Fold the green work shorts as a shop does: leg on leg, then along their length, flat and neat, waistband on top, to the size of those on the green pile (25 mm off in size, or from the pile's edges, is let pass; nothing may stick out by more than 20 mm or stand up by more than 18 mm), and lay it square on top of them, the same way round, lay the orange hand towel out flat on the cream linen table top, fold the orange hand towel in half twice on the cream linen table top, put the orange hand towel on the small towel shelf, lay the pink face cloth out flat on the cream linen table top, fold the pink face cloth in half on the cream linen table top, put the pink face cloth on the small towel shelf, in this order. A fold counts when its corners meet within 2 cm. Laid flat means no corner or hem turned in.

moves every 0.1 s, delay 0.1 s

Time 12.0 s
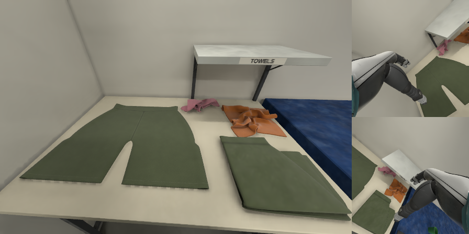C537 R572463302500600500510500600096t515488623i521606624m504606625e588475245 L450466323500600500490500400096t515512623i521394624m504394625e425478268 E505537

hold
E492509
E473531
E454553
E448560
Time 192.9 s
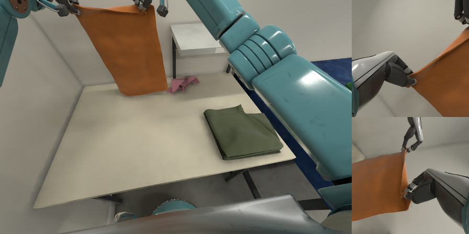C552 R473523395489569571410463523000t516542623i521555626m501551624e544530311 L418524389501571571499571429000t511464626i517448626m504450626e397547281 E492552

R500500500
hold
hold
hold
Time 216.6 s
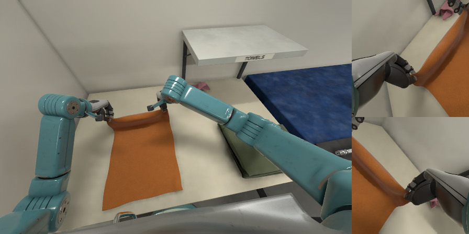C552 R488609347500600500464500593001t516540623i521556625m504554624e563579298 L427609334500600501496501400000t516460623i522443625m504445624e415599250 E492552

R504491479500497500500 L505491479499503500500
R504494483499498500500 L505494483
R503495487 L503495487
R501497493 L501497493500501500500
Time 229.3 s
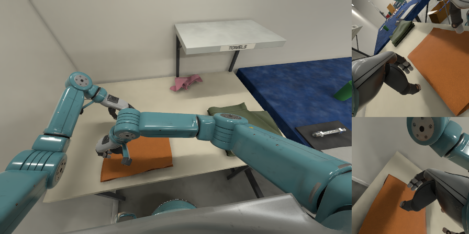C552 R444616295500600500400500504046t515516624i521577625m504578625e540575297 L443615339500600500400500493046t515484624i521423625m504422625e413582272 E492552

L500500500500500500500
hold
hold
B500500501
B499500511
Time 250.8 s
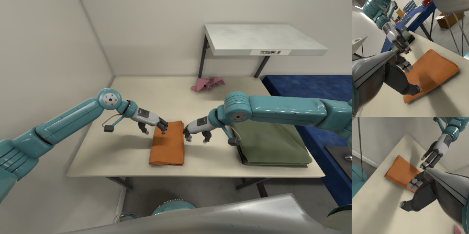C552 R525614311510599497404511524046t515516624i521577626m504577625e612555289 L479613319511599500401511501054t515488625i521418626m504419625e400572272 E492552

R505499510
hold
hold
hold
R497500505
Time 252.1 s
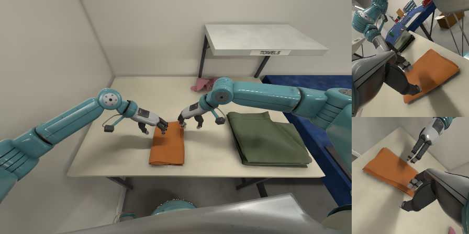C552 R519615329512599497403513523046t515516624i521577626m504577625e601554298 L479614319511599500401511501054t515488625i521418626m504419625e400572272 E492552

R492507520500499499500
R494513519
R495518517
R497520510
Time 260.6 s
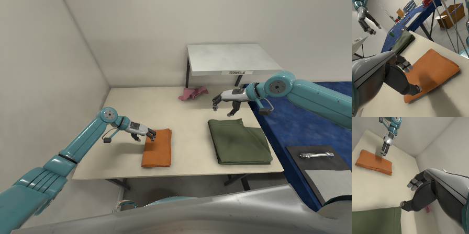C552 R554604340494600504416493554046t515516624i521577626m504577625e625555273 L461643326511599501401511497054t515488625i521418626m504419625e410592262 E492552

L479500497499498501500 B499485493
L479500496 B499485493
L477500495500498500500 B499484492
L477500496 B498484492
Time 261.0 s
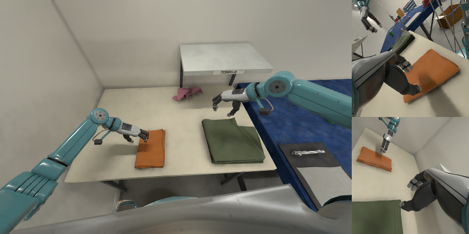C552 R554604340494600504416493554046t515516624i521577626m504577625e625555273 L452643324510599500401510495054t515488625i521418626m504419625e405591259 E492552

L478500496500498500500 B498483492
L477500495 B499483492
L477500495500498500500 B499484492
L477501496 B499484492
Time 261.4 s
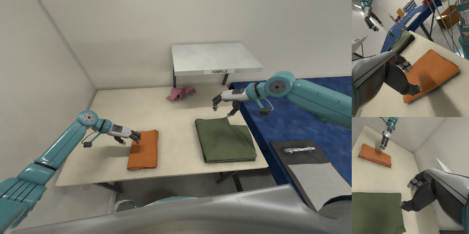C552 R554603340494600504416493554046t515516624i521577626m504577625e625555273 L443643322511599501401511492054t515488625i521418626m504419625e401590255 E492552

L477500495500498500500 B499484492
L477500495 B499484493
L479500495500499500500 B498484493
L479500495500498500500 B498484493
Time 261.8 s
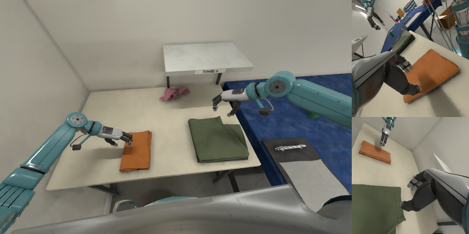C552 R554603340494600504416493554046t515516624i521577626m504577625e625555273 L433643320511599501401511490054t515488625i521418626m504419625e396588252 E492552

L480500495 B499485493
L480500495500499500500 B499486493
L481500496500499500500 B499487493
L482500495 B499487494
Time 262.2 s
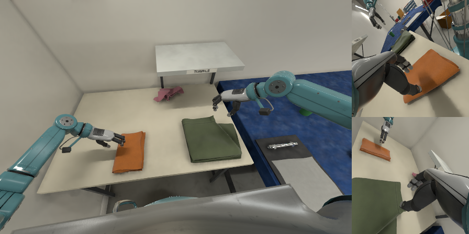C552 R554603340494600504416493554046t515516624i521577626m504577625e625555273 L424643318511599501401511487054t515488625i521418626m504419625e393586249 E492552

L483500495500498501500 B499488494
L485500496 B499489495
L486500497500499500500 B499490495
L487501497 B499491495
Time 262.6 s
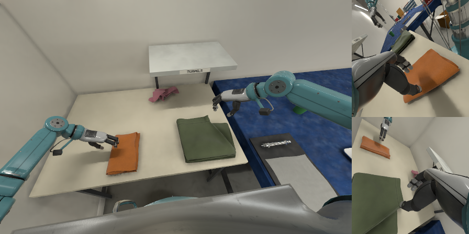C552 R554604340494600504416493554046t515516624i521577626m504577625e625555273 L417643316510599502402510485054t515488625i521418626m504419625e390585247 E492552

L488500496500499500500 B500492496
L490500496 B500492497
L491500498 B500493497
L493500499 B499495497
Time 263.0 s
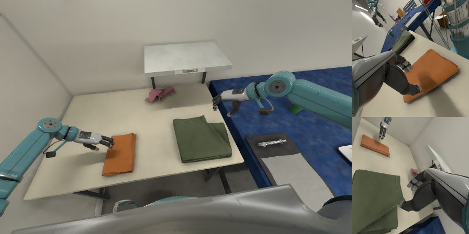C552 R554603340494600504416493554046t515516624i521577626m504577625e625555273 L412643315510599502402510484054t515488625i521418626m504419625e389584246 E492552

L495500499500499500500 B499496498
L496500498
L498500499 B500499499
hold
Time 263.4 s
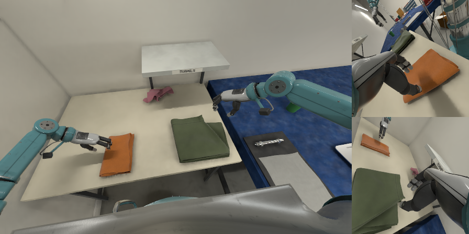C552 R554603340494600504416493554046t515516624i521577626m504577625e625555273 L409643314510599502402510483054t515488625i521418626m504419625e388584245 E492552

hold
L500500500
hold
hold
L501500499500497500500t500499500i500501500m500501500
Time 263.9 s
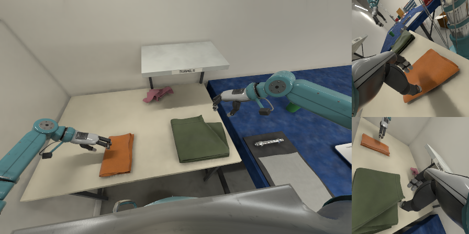C552 R554603340494600504416493554046t515516624i521577626m504577625e625555273 L409644314510599502402510483054t515488625i521418626m504419625e388584245 E492552

L503499498500494499500
L504499496501490499500
L505500495501487499500
L507500494501484499500
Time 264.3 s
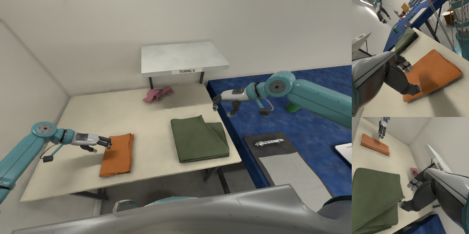C552 R554603340494600504416493554046t515516624i521577626m504577625e625555273 L410643313511599504404511473053t515487625i521419626m504420625e387584241 E492552

L508500494501482499500
L508500494501482498500
L508500493501482498500
L508500493501482498500
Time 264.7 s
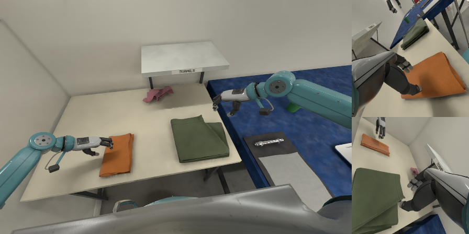C552 R554603340494600504416493554046t515516624i521577626m504577625e625555273 L414643311511599508415514449052t515487625i521419626m504420625e386585230 E492552

L508500493501482498500
L509500493501482498500
L509500492501482499500
L509500492501483499500
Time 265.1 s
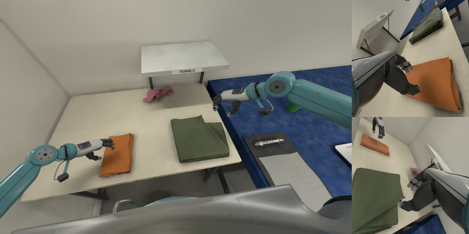C552 R554603340494600504416493554046t515516624i521577626m504577625e625555273 L417643308511599512432516428052t515487625i521419626m504420625e385585219 E492552

L509501492501483499500
L509502492502482499500
L510503492502482499500
L510504492501482500500
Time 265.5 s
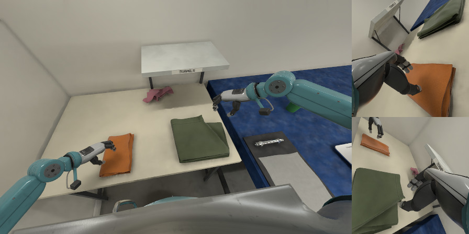C552 R554603340494600504416493554046t515516624i521577626m504577625e625555273 L421644305509598517453519414052t515487625i521419626m504420625e389587209 E492552

L509505492501482500500
L509507491502482500500
L509508491502482500500
L509508491501482500500
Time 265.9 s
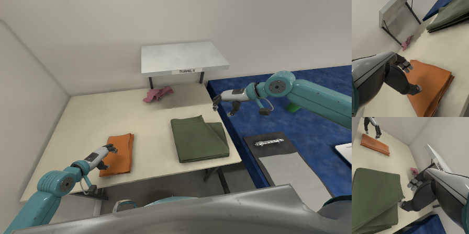C552 R554603340494600504416493554046t515516624i521577626m504577625e625555273 L424646302505598520474521406052t515487625i521419626m504420625e404596199 E492552

L509509491501482500500
L508509491501483500500
L508508492501485501500e546505490
L506506494501488501500e532502494
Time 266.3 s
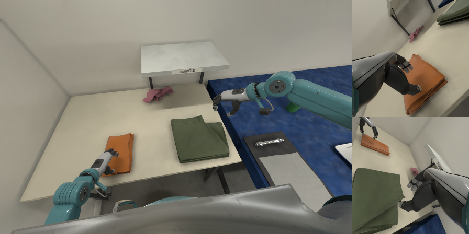C552 R554603340494600504416493554046t515516624i521577626m504577625e625555273 L428650297500597523503523403052t515487625i521419626m504420625e427602192 E492552

L505505496500492500500e521500496
L502502498500496500500
hold
hold
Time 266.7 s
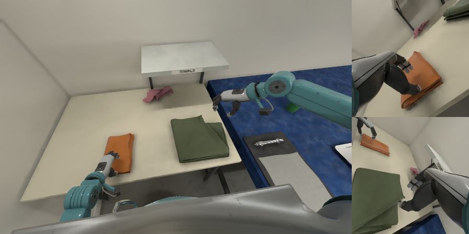C552 R554604340494600504416493554046t515516624i521577626m504577625e625555273 L430651296497597523513523404052t515487625i521419626m504420625e437602190 E492552

hold
L500502499t500501500i500499500m500499500
L499505498e493499498
L499509497e490499498
L499512496e490499498
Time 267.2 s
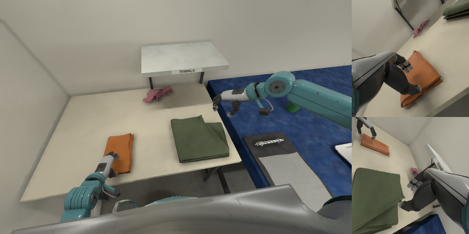C552 R554604340494600504416493554046t515516624i521577626m504577625e625555273 L429653295497597523513523404054t515487625i521419626m504419625e436602190 E492552

L499512497499500500500e492499499
L499513498e493499501
L499513499e494500502
L500513499e495500502
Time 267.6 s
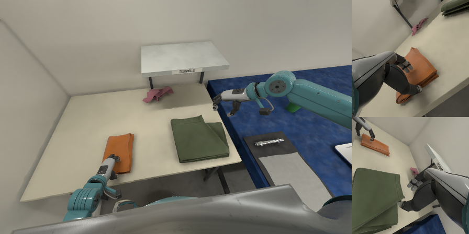C552 R554603340494600504416493554046t515516624i521577626m504577625e625555273 L429658294497598522513522403054t515488625i521418626m504419625e432602189 E492552

L500510500e495500502
L500506500e495500502
L500503500e497500501
L500503500e499501501
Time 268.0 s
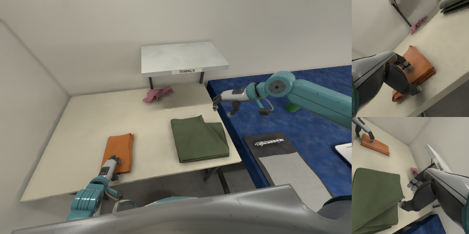C552 R554604340494600504416493554046t515516624i521577626m504577625e625555273 L429661294497597522513522403054t515488625i521418626m504419625e430601190 E492552

Le501501500
Li499500500
hold
Lt501497500i500503500m500503500
L500503501502500500500i500502500m500501500
L500503503503500500500t501491499i500506499m500503499
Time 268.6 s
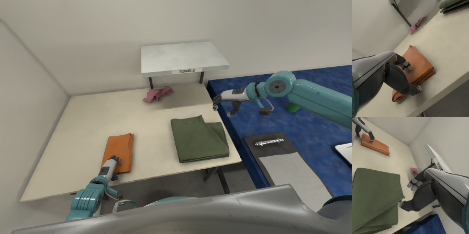C552 R554603340494600504416493554046t515516624i521577626m504577625e625555273 L429661294497598522513522403053t515488625i521419626m504419625e430601190 E492552

Lt501483498i500509499m500505499
Lt502479497i500511498m500506499
Li500510499m500507500
L500501499t500495499i500507499
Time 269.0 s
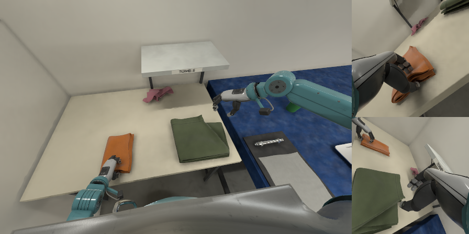C552 R554603340494600504416493554046t515516624i521577626m504577625e625555273 L429661295497597524513525404034t516474623i521426625m504423624e431602190 E492552

Lt499501501i500504500m500505500
L500501499501500500500t499503501i500502500m500503500
L500502501502500500500t499505501i500500501m500501500
L499502501502500500500t500508501i500497500m500499500
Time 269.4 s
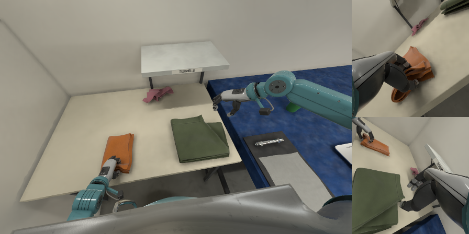C552 R554603340494600504416493554046t515516624i521577626m504577625e625555273 L429661295497597526512526404028t516471623i521430625m504427625e431602190 E492552

L499501501t500508501i500496500m500498500
Lt500506501i500495501
Lt500505501i500495501m500498501
Lt500505501
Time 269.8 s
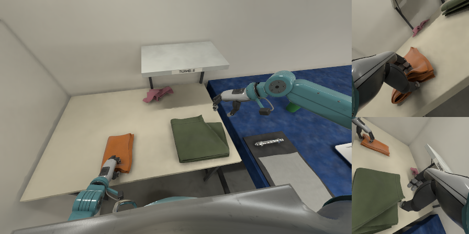C552 R554603340494600504416493554046t515516624i521577626m504577625e625555273 L429661296497596528512528405035t515477624i521427625m504426625e431602190 E492552

L500502500500500501500t500501501i500501500m500501501
L500502501502500501500t500498500i500503500m500501500
L500502502504500500500t500490498i500507499m500503499
L499503502503500500500t501483496i500511498m500505499
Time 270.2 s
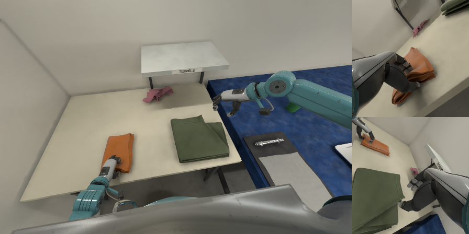C552 R554603340494600504416493554046t515516624i521577626m504577625e625555273 L429661296496596529512529405037t515478624i521426625m504427625e432602190 E492552

Lt501484496i500511498m500505499
Lt501492498i500507498
Lt500498500i500504499
Lt500501501i500502500
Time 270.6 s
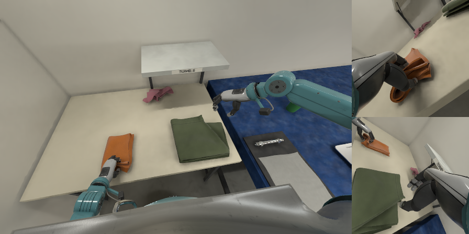C552 R554603340494600504416493554046t515516624i521577626m504577625e625555273 L429661297496595532512532406019t516466622i521433624m504431624e432602190 E492552

Lt500502501i500501500m500501500
hold
Lt500502500i500501500
Lt500502501m500501501
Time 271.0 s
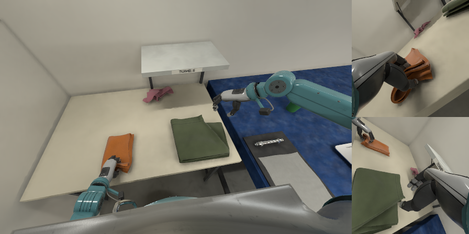C552 R554603340494600504416493554046t515516624i521577626m504577625e625555273 L429661297496595532512532406022t516469623i521433625m504431624e432602190 E492552

Lt500502501i500500501
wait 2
L500501500
hold
L500501500501500500500t500497499i500502499m500503499
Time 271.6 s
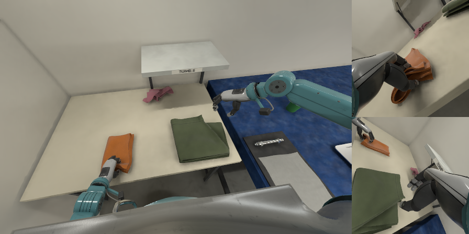C552 R554603340494600504416493554046t515516624i521577626m504577625e625555273 L429661297496595532512532406025t515471624i521433626m504431625e432602190 E492552

L500502501503500500500t501491498i500506498m500505499
L500502501503500501500t501484495i500510497m500506498
L500501501t501484495i500511497m500506498
hold
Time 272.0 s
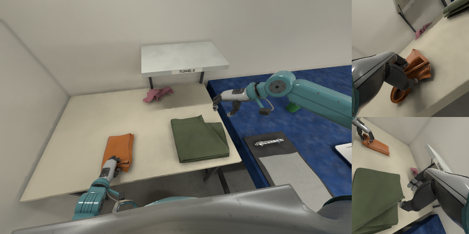C552 R554603340494600504416493554046t515516624i521577626m504577625e625555273 L429661297495594535512535407016t516466623i521435624m504433624e433602190 E492552

hold
Lm500505499
Lt501488496
hold
Li499509498
hold
Lt501487496
Li500510497m501505499
hold
L500500499m501506499
L500498500t501486495
L500494502i499510497
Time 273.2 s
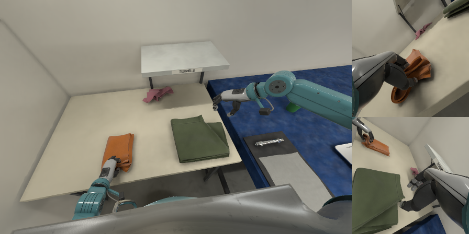C552 R554603340494600504416493554046t515516624i521577626m504577625e625555273 L429661297495593535512535407014t516465623i522437625m505435625e434602190 E492552

L500490504
L499487505i499510497
L499485507
L498484509499500499500
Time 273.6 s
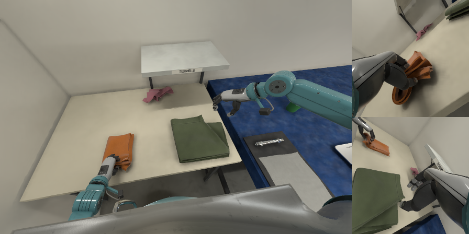C552 R554603340494600504416493554046t515516624i521577626m504577625e625555273 L428657299495594535512535407012t515465623i521437624m505437625e433602190 E492552

L498484510498500499500
L498485510498500500500
L499487510498500500500
L499488510m500504498
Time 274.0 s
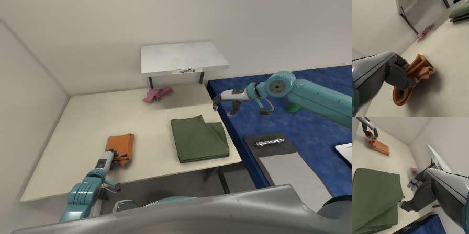C552 R554603340494600504416493554046t515516624i521577626m504577625e625555273 L428650303496595532512533406012t515465623i521437624m505437625e430602192 E492552

L499492508499500500500
L499494506499500500500
hold
hold
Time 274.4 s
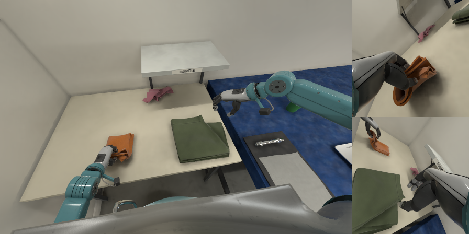C552 R554603340494600504416493554046t515516624i521577626m504577625e625555273 L427647306496595531512531406012t515465623i521438624m505438624e428604196 E492552

hold
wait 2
L499495504
L499489509
L498482514499500500500
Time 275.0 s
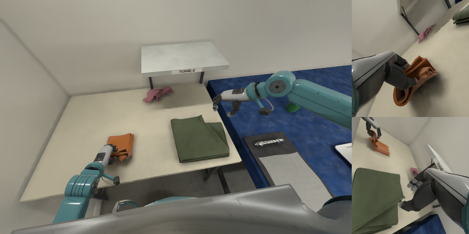C552 R554603340494600504416493554046t515516624i521577626m504577625e625555273 L427646307496595531512531406012t515465623i521438624m505438624e427604197 E492552

L498477517
L497472520499500500500
L497469522498500500500
L497468523
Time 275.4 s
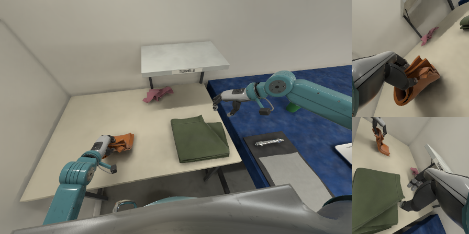C552 R554603340494600504416493554046t515516624i521577626m504577625e625555273 L426636315496596529512529405012t515465623i521438624m505438624e425606204 E492552

L497468522499500500500
L497468522500500500500
L498468522502500500500
L499468523503500500500
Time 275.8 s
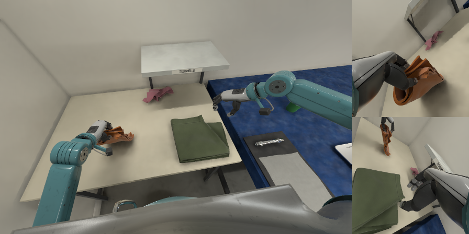C552 R554603340494600504416493554046t515516624i521577626m504577625e625555273 L425622324496596528512529405012t515465623i521438624m505438624e421607218 E492552

L499468523504500500500
L499467522504500500500
L500467521504500501500
L501467520503500501500
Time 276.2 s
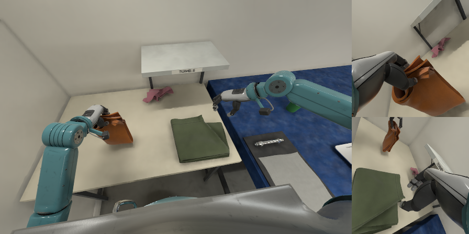C552 R554603340494600504416493554046t515516624i521577626m504577625e625555273 L425608334496594533512533407012t515465623i521437625m505437624e420606231 E492552

L502467519503500501500
L503467517504500500500
L503466514504500500500
L504465512504500501500
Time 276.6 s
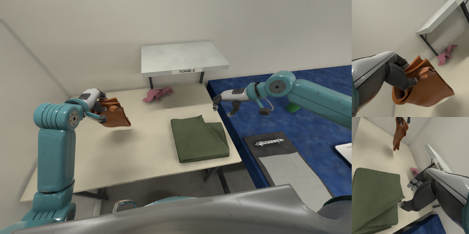C552 R554603340494600504416493554046t515516624i521577626m504577625e625555273 L426594342495592538512538408012t515464623i521437625m505437624e419604244 E492552

L506464512505500501500
L508464512505500501500
L509464511505500500500
L510464510504500500500
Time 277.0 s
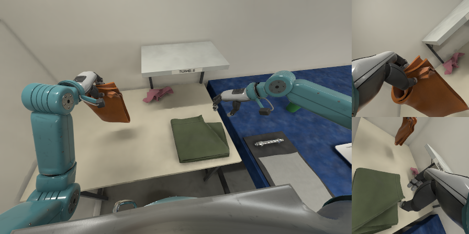C552 R554603340494600504416493554046t515516624i521577626m504577625e625555273 L428578347494590544512544411012t515464623i521437625m505437624e420599255 E492552

L511464510504500501500
L512464511505500501500e493479525
L511464511505500501500e490477524
L510465511504500501500e498479524
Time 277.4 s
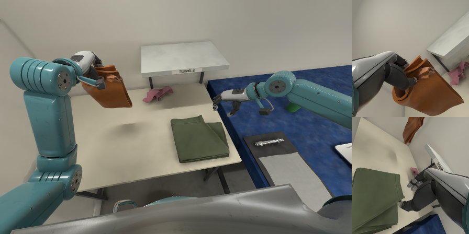C552 R554603340494600504416493554046t515516624i521577626m504577625e625555273 L433563352493587549511550414012t515464623i521437625m505437624e420592267 E492552

L512465511505501500500e504480524
L514465512505501500500e498477522
L514466512505500501500i500511497e497475520
L513467512506500501500e502477519
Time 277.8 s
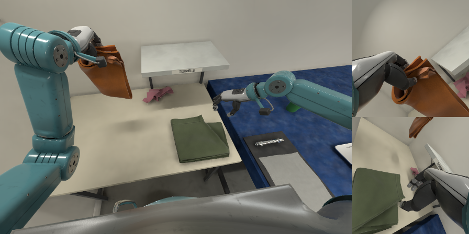C552 R554603340494600504416493554046t515516624i521577626m504577625e625555273 L438548357493583555511555417012t515464623i521437625m505437624e419583277 E492552

L514468513506500500500e502477518
L516468513506500500500e499474517
L516468513506500501500e497471516
L515471512505500501500e497472514
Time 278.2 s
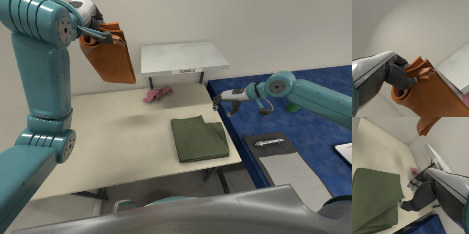C552 R554603340494600504416493554046t515516624i521577626m504577625e625555273 L445534363492579561510562422011t515464623i522437625m505437624e420572285 E492552

L513474511505500501500e502477512
L511479509504501500500e501481508
L508486507503501500500e496484505
L504493503e495490502
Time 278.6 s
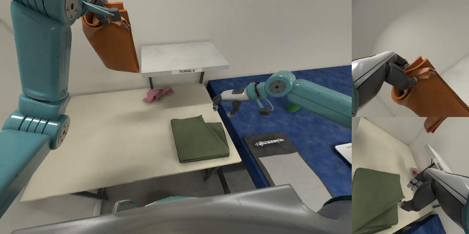C552 R554603340494600504416493554046t515516624i521577626m504577625e625555273 L450524367492575566510566426011t515463622i522437625m505437624e420562290 E492552

hold
L500499500
hold
hold
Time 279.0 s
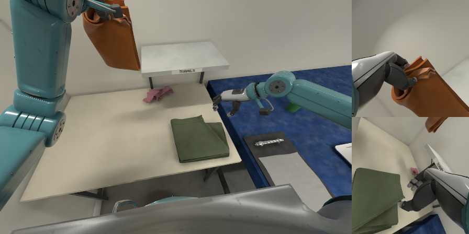C552 R554604340494600504416493554046t515516624i521577626m504577625e625555273 L451523368492574566509567426011t515463622i522437625m505437625e419559291 E492552

hold
hold
hold
hold
